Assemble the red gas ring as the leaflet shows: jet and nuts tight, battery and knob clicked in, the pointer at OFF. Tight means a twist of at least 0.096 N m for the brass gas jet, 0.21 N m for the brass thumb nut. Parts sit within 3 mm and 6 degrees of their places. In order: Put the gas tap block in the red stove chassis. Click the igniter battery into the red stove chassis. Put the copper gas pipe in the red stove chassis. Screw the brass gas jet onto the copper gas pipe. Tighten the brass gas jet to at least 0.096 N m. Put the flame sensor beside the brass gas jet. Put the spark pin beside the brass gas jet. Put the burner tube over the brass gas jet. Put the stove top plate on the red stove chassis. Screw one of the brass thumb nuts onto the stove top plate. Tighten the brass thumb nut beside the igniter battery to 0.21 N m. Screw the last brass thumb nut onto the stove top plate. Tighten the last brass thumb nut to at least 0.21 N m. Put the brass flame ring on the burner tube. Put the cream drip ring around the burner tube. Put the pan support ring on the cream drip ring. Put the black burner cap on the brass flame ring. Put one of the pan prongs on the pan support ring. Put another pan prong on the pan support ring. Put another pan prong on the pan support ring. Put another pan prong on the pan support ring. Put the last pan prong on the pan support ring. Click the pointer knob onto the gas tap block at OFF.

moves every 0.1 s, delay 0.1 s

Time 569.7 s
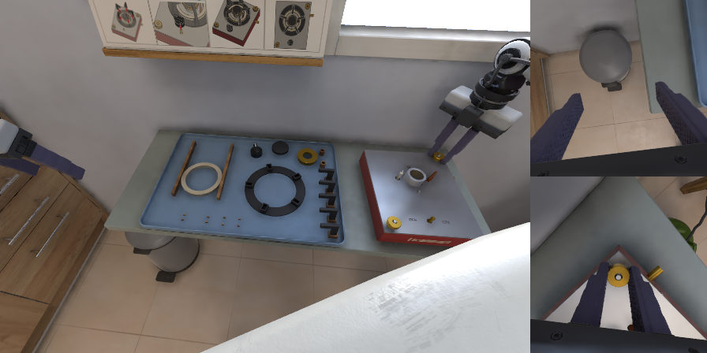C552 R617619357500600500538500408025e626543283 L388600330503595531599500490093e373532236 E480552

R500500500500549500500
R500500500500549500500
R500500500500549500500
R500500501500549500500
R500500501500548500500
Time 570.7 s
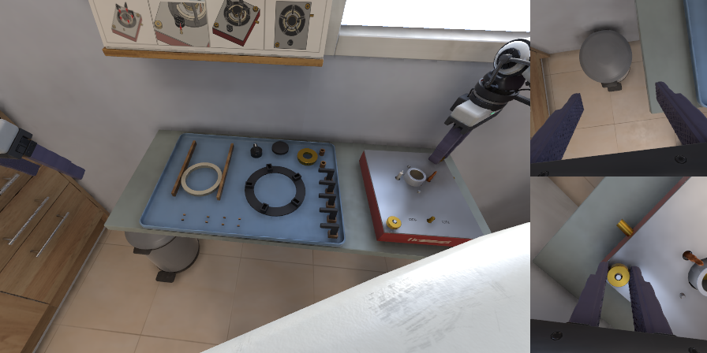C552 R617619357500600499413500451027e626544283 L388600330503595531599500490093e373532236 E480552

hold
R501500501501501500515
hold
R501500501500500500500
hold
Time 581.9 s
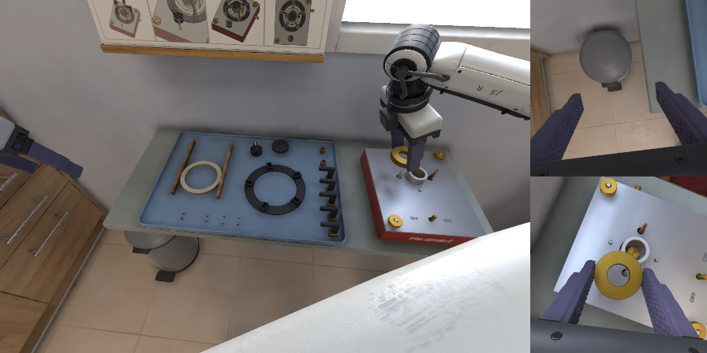C552 R584603343542591505510500401059e616546297 L388598330503595531599500490093e373531236 E480552

R518505492500512500500
R514510496500507500500
R512512497500505500500
R511511497500504500500
R507507498
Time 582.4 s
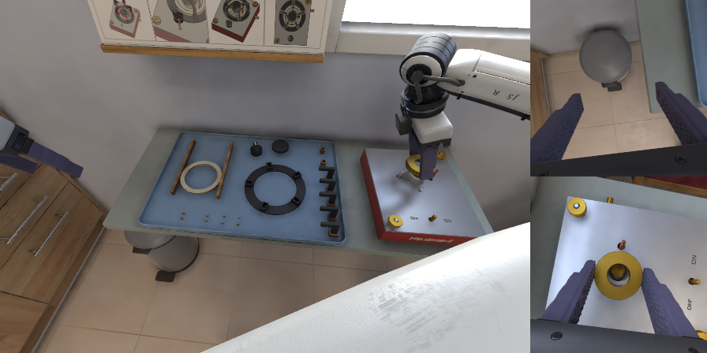C552 R593608340542591496491500400059e621545292 L388598330503595531599500490093e373531236 E480552

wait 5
R499499500
hold
hold
hold
R500501500
R501502500
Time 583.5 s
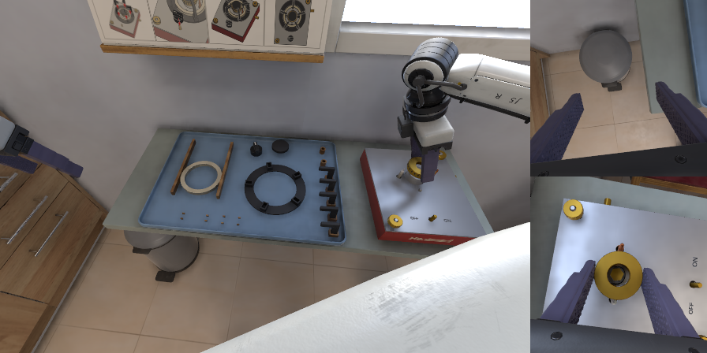C552 R594609340542591497491500400059e621545291 L388598330503595531599500490093e373531236 E480552

R501502500
R502502500
R501502500
R501502500
R500502500
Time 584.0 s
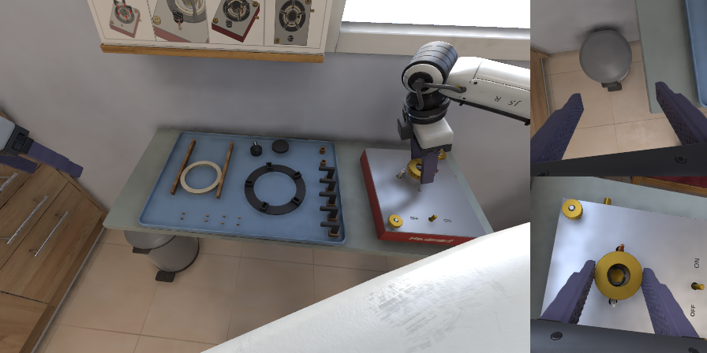C552 R594610340542591496491500400059e621545291 L388598330503595531599500490093e373531236 E480552

R500502500
R500502500
R500502500
hold
hold
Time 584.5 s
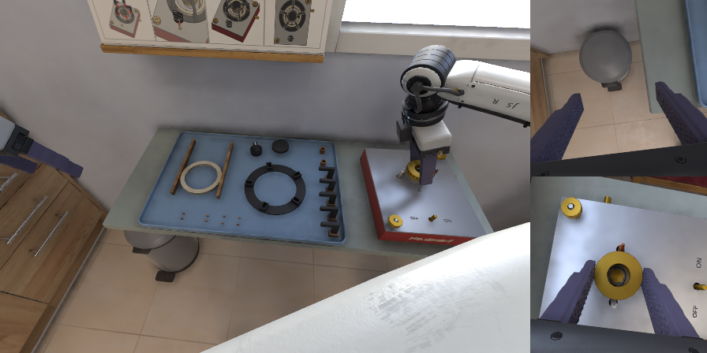C552 R594612340542591497491500400059e621545291 L388598330503595531599500490093e373531236 E480552

R500500500
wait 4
R499500499
hold
R500501500
R500501500
hold
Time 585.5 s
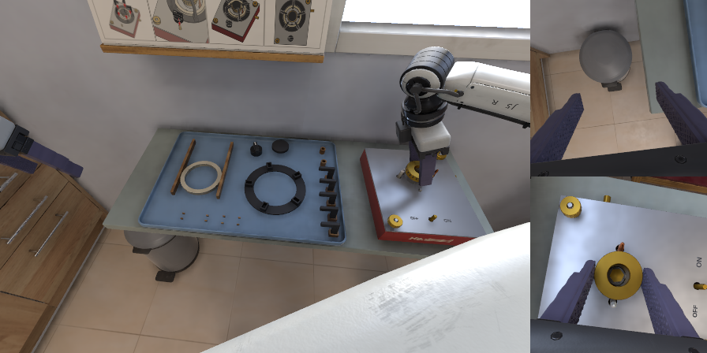C552 R594612340542591497491500400059e621545291 L388598330503595531599500490093e373531236 E480552

R499500500
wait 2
R500500500500501500515
R500500500500500500512
R500500500500500500500
hold
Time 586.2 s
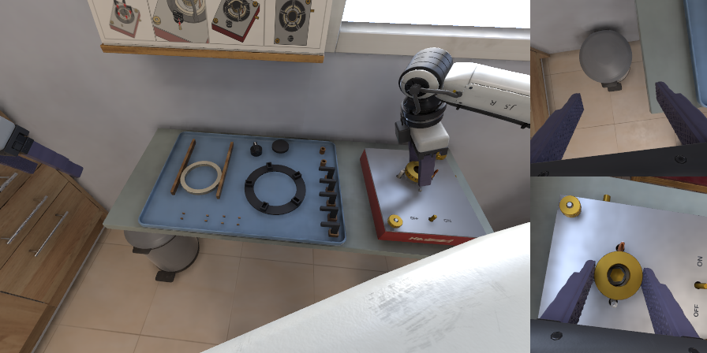C552 R594612340542590496491500400074e621546291 L388598330503595531599500490093e373531236 E480552

hold
hold
R500499500
R499494500
R498489500
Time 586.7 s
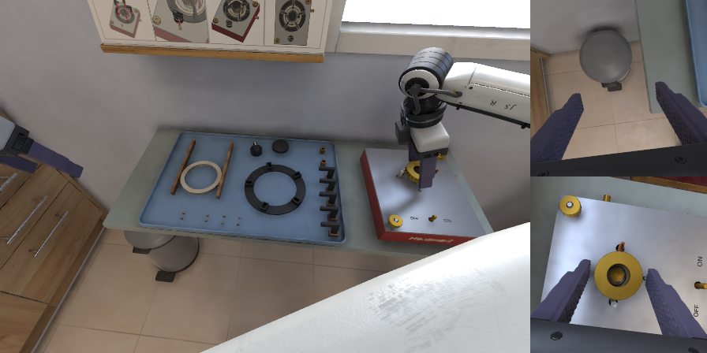C552 R594612340542590496491500400071e621545291 L388598330503595531599500490093e373531236 E480552

R497487500
R496487500
R496488500
R497489501
R499492501
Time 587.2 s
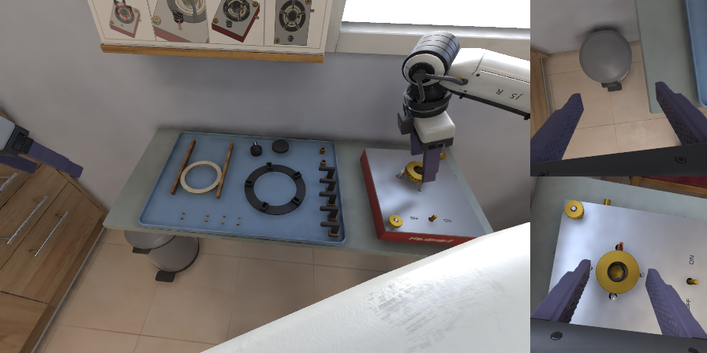C552 R593606340542591496491500400071e621545292 L388598330503595531599500490093e373531236 E480552

hold
R500500500
hold
R497500500500500500540
R484499500500500502540
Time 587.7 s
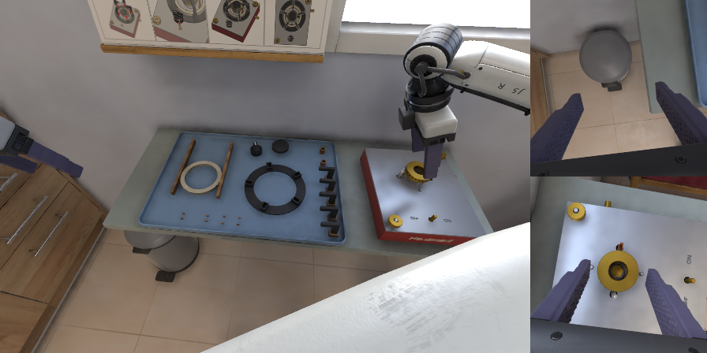C552 R592604340542590496491500400071e620545293 L388598330503595531599500490093e373531236 E480552

R471497500500500505540
R465497499500500506540
R463497499501500506540e488500514
R459499501501500505523e484495518
R455501502500500505500e479492522
